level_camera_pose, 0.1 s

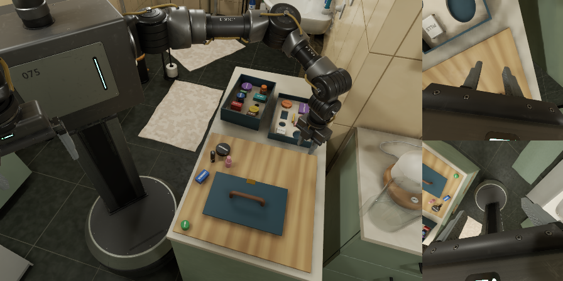R -311 408 279, 0 100 0, -84 0 -55, 110. L 351 769 618, 0 100 0, 57 0 -82, 42. Camera 868, 0 77 64, 100 0 0
R422602320500600500416500445110 L588692404500600500557500418042

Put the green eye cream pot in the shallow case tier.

L582692393500600500555500416042
